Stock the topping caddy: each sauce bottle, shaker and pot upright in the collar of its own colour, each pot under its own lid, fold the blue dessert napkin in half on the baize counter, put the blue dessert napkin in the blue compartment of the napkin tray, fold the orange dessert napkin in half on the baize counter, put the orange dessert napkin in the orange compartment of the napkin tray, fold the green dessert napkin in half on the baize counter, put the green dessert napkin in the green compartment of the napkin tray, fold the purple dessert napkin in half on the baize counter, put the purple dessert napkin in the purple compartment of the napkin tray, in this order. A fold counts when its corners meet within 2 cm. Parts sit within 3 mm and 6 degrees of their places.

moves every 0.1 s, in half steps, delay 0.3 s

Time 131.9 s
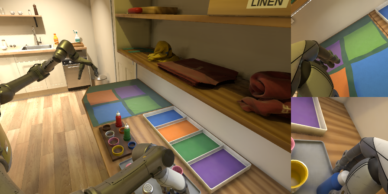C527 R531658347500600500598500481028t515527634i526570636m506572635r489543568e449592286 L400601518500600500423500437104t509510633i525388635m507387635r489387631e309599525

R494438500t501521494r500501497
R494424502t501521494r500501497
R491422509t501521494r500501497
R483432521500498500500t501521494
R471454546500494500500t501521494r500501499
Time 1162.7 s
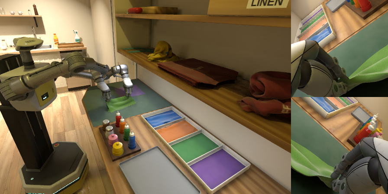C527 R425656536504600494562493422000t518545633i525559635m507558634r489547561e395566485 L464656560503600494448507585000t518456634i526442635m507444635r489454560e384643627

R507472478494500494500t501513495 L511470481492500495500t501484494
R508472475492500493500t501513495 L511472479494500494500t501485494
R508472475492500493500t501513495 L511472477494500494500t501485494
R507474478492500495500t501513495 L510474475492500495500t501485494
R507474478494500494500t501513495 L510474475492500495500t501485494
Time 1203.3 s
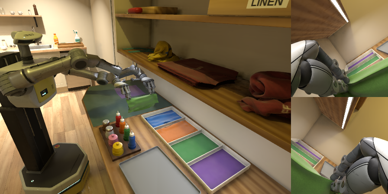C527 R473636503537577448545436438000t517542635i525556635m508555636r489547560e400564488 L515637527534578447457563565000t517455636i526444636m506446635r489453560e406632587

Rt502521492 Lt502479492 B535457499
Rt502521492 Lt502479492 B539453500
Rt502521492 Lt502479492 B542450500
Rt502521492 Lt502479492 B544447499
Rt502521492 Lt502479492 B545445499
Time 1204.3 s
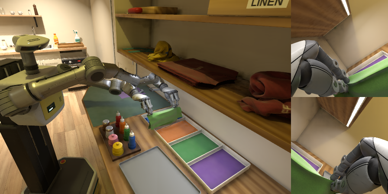C527 R513636452537577448545436437000t517542635i525556635m508555636r489547560e440564437 L555637476534578447457563565000t517455636i526444636m506446635r489453560e446632537

Rt502521492 Lt502479492 B546444500
Rt502521492 Lt502479492 B544446499
Rt502521492 Lt502479492 B542449499
Rt502521492 Lt502479492 B539453500
Rt502521492 Lt502479492 B536456500
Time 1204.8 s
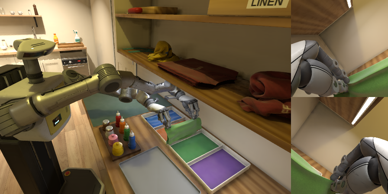C527 R537637422537577448545436437000t517542635i525556635m508555636r489547560e464564407 L579637445534578447457563565000t517455636i526444636m506446635r489453560e470632506

Rt502521492 Lt502479492 B533460499
Rt502521492 Lt502479492 B530464499
Rt502521492 Lt502479492 B526469500
Rt502521492 Lt502479492 B521474500
Rt502521492 Lt502479492 B516480500
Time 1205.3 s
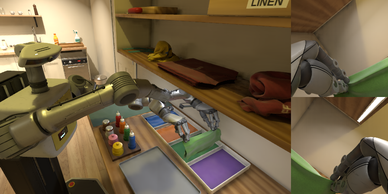C527 R555637398537577448545437437000t517542635i525556635m508555636r489547560e482564384 L597637422533578447458563565000t517455636i526444636m506446635r489453560e488632484

Rt502521492 Lt502479492 B512486500
Rt502521492 Lt502479492 B507492500
Rt502521492 Lt502479492
Rt502521492 Lt502479492
Rt502521492 Lt502479492
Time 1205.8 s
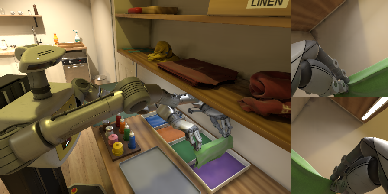C527 R563636388537577448545437437000t517542635i525556635m508555636r489547560e489564374 L605637412533578447458563565000t517455636i526444636m506446635r489453560e496632474

Rt502521492 Lt502479492
Rt502521492 Lt502479492
Rt502521492 Lt502479492
Rt502521492 Lt502479492
Rt502521492 Lt502479492
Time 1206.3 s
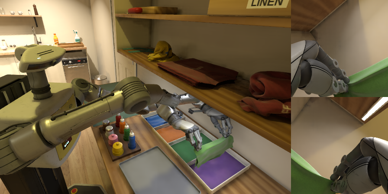C527 R563636389537577448545436437000t517542635i525556635m508555636r489547560e490564374 L605637412533578446458563565000t517455636i526444636m506446635r489453560e496632473

Rt502521492 Lt502479492
Rt502521492 Lt502479492
Rt502521492 Lt502479492
Rt502521492 Lt502479492
Rt502521492 Lt502479492
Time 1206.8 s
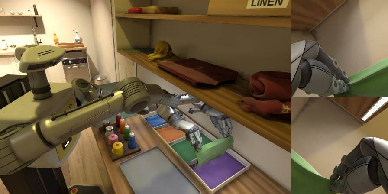C527 R563636389537577448545436437000t517542635i525556635m508555636r489547560e489564374 L605637412533578447458563565000t517455636i526444636m506446635r489453560e496632473

Rt502521492 Lt502479492
Rt502521492 Lt502479492
Rt502521492 Lt502479492
Rt502521492 Lt502479492
Rt502521492 Lt502479492
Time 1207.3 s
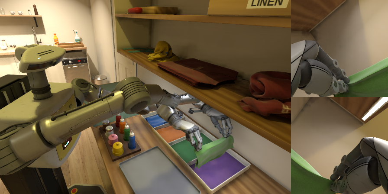C527 R563636389537577448545436437000t517542635i525556635m508555636r489547560e489564374 L605637412533578446458563565000t517455636i526444636m506446635r489453560e496632473

Rt502521492 Lt502479492
Rt502521492 Lt502479492
Rt502521492 Lt502479492
Rt502521492 Lt502479492
Rt502521492 Lt502479492
Rt502521492 Lt502479492
Rt502521492 Lt502479492
Rt502521492 Lt502479492
Rt502521492 Lt502479492
Rt502521492 Lt502479492
Rt502521492 Lt502479492
Rt502521492 Lt502479492
Rt502521492 Lt502479492
Rt502521492 Lt502479492
Rt502521492 Lt502479492
Rt502521492 Lt502479492
Rt502521492 Lt502479492
Rt502521492 Lt502479492
Rt502521492 Lt502479492
Rt502521492 Lt502479492
Rt502521492 Lt502479492
Rt502521492 Lt502479492
Rt502521492 Lt502479492
Rt502521492 Lt502479492
Rt502521492 Lt502479492
Rt502521492 Lt502479492
Rt502521492 Lt502479492
Rt502521492 Lt502479492
Rt502521492 Lt502479492
Rt502521492 Lt502479492
Rt502521492 Lt502479492
Rt502521492 Lt502479492
Rt502521492 Lt502479492
Rt502521492 Lt502479492
Rt502521492 Lt502479492
Rt502521492 Lt502479492
Rt502521492 Lt502479492
Rt502521492 Lt502479492
Rt502521492 Lt502479492
Rt502521492 Lt502479492
Rt502521492 Lt502479492
Rt502521492 Lt502479492
Rt502521492 Lt502479492
Rt502521492 Lt502479492
Rt502521492 Lt502479492
Rt502521492 Lt502479492
Rt502521492 Lt502479492
Rt502521492 Lt502479492
Rt502521492 Lt502479492
Rt502521492 Lt502479492
Rt502521492 Lt502479492
Rt502521492 Lt502479492
Rt502521492 Lt502479492
Rt502521492 Lt502479492
Rt502521492 Lt502479492
Rt502521492 Lt502479492
Rt502521492 Lt502479492
Rt502521492 Lt502479492
Rt502521492 Lt502479492
Rt502521492 Lt502479492
Rt502521492 Lt502479492
Rt502521492 Lt502479492
Rt502521492 Lt502479492
Rt502521492 Lt502479492
Rt502521492 L496498498t502479492
R500502500502500502500t502521492 L498502500502500502500t502479492
R502508502506500504500t502521492 L500508502506500504500t502479492
R504516504508498505500t502521492 L502516504508500503500t502479492
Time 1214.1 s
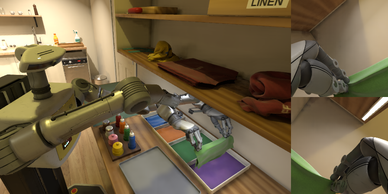C527 R563636389537577448545436437000t517542635i525556635m508555636r489547560e489564374 L605637412533578446458563565000t517455636i526444636m506446635r489453560e496632473

R506518506510498507500t502521492 L503520508510498505500t502479492
R503518512512498507500t502521492 L501520512512498507500t502479492
R499514514512498507500t502521492 L497514518512498507500t502479492
R493514516508498505500t502521492 L493512520508500505500t502479492
R489512519506500504500t502521492 L489510523506500504500t502479492
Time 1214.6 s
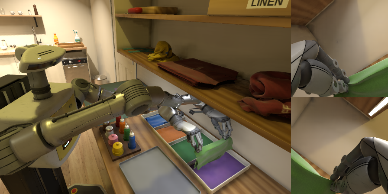C527 R564641391533583454549444433000t517542635i525556635m508555636r489547560e491566373 L606642415530583453454556569000t517455636i526444636m506446635r489453560e497629473

R487512523504500504500t502521492 L485510523506500502500t502479492
R485508523504500504500t502521492 L483508523504500502500t502479492
R484506525504500502500t502521492 L484508525504500504500t502479492
R484506525506500502500t502521492 L484506527506500504500t502479492
R484508527508498503500t502521492 L482506529508500503500t502479492
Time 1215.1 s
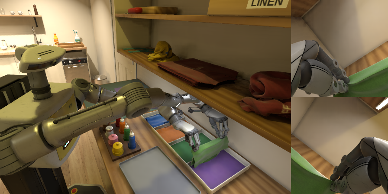C527 R562645397529587459552450431000t517542635i525556635m508555636r489547560e491569375 L604645421527586458452550572000t517455636i527444636m506446635r489453560e495630477

R484508525508498505500t502521492 L482506527508500505500t502479492
R483510523508500507500t502521492 L482508525508500507500t502479492
R483512523510500507500t502521492 L483508523508500507500t502479492
R485512523510500507500t502521492 L483510521510500507500t502479492
R485512521510500507500t502521492 L485510521512500507500t502479492
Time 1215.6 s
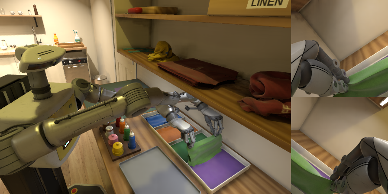C527 R558647404526590465554456428000t517542635i525556635m508555636r489547560e490571377 L600648429524590463450544575000t517455636i527444636m506446635r489453560e493631482

R483512521512500507500t502521492 L485512523512500507500t502479492
R485514521513500509500t502521492 L487512521512500507500t502479492
R487512519510500507500t502521492 L489512517510500507500t502479492
R489510515508500505500t502521492 L489510515510500505500t502479492
R491508509506500506500t502521492 L491506511508500503500t502479492
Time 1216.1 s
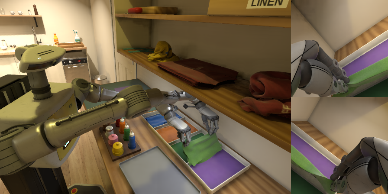C527 R554651411519595474556468424000t517542635i525556635m508555636r489547560e491573377 L596652436517595473447532579000t517455635i527444636m506446635r489453560e492630486

R492504505506500504500t502521492 L492504506504500504500t502479492
Rt502521492 Lt502479492
Rt502521492 Lt502479492
R498498498t502521492 Lt502479492
Rt502520492 Lt502479492
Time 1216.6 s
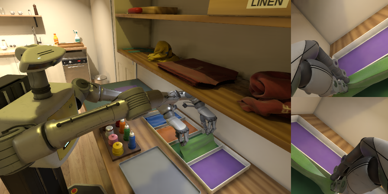C527 R553654414516597479557474422000t517542635i525556635m508555636r489547560e491574377 L595654439514596478446526580000t517455635i527444636m506446635r489453560e492629487

Rt502521492 Lt502479492
R498500498t502521492 L496498498502500500500t502479492
R496502500502500502500t502521493 L496500500t502479492
R494506504502500504500t502521493 L494504502504500502500t502479492
R493508508504500504500t502521492 L492508506506500504500t502479492
R493512510506500504500t502520492m498488494 L491512509508502503500t502479492
R493514510508500505500t502520492 L491514509508502505500t502479492
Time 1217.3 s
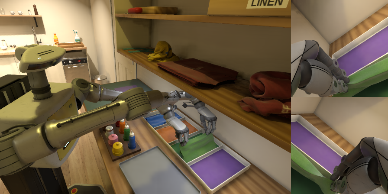C527 R553654415515597480558475422000t517542635i525556635m508555636r489547560e491575377 L594655439513597478446525580000t517455635i527444636m506446635r489453560e492629487

R493516508510500507500t502520492 L491514509510500505500t502479492
R493518508510500507500t502521492 L489514511510500505500t502479492
R493518510508500505500t502521492 L489516513510500505500t502479492
R491518513508500505500t502521492 L491516511508500505500t502479492
R491518511506500506500t502521492 L493514508506500506500t502479492
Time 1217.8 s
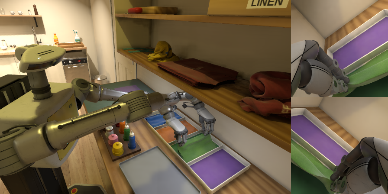C527 R551659418509599486559483421000t517542635i525556635m508555636r489547560e492578376 L593659442509599486446517582000t517455635i527444636m506446635r489453560e492629487

R492514506506500504500t502521492 L493514508506500504500t502479492
R494512506506500502500t502521492 L492512506506500504500t502479492
R496508504504500502500t502521492 L494508504t502479492
R496504502t502521492 L496504502502500502500t502479492
R496500500t502521492 L496502500502500500500t502479492
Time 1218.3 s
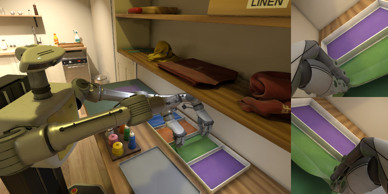C527 R549664421505600492559491420000t517542635i525556635m508555636r489547560e493581376 L591663445505600492445509583000t518455635i527444636m506446635r489453560e492629487

R496500498502500500500t502521492 Lt502479492
Rt502521492 Lt502479492
Rt502521492 L498496498t502479492
Rt502521492 Lt502479492
R496496498t502521492 L494496498t502479492
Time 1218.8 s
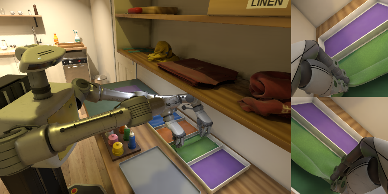C527 R549665422504600494559493420000t517542635i525556635m508555636r489547560e493582376 L590665446504600494445507583000t518455635i527444636m506446635r489453560e492629487

R492494499498500500500t502521492 L492496499498500498500t502479492
R488494501498500498500t502521492 L490494499t502479492
R486494501498500496500t502521492 L488494501496500498500t502479492
R486496501496500496500t502521492 L488496501496500498500t502479492
R488498501t502521492e498514506 L488500501496498498500t502479492
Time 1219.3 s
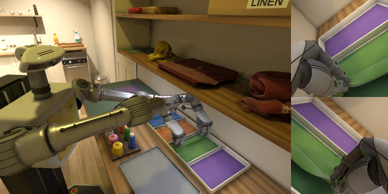C527 R548665422504600493559492420000t517542635i525556635m508555636r489547560e492581377 L590664446504600493445508583000t518455635i527444636m506446635r489453560e491630489

R490504503498500498500t502521492e500522506 L492504499496500498500t502479492
R492510503498500498500t502521492e500526506 L494510500t502479492
R494512504t502521492e499526510 L496514500498500498500t502479492
R496514504498500498500t502521492e499532510 L496514502t502479492
R496512504t502521492e499530508 L496512502498500498500t502479492
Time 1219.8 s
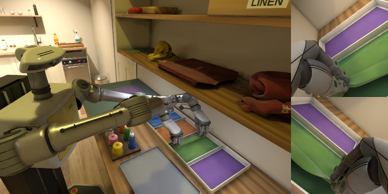C527 R546665423507599490559488420000t517542635i525556635m508555636r489547560e492583377 L588665446506599490445512583000t518455635i527444636m506446635r489453560e489633491

R496508500498500498500t502521492e498524506 L496506500498500498500t502479492
R496506498t502521492e498518504 L496506498t502479492
R498502500t502521492e500520504 Lt502479492
Rt502521492 L496500498t502479492
Rt502521492 Lt502479492
